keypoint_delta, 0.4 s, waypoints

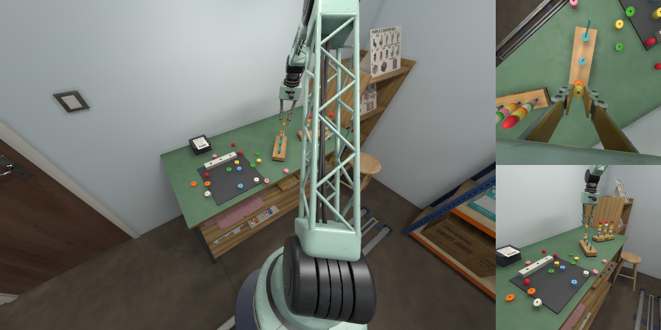R 247 597 983, 0 100 0, -98 0 22, 26. Camera 785, 0 72 69, 100 0 0

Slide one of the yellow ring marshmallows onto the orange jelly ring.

R500541499496500503505500501
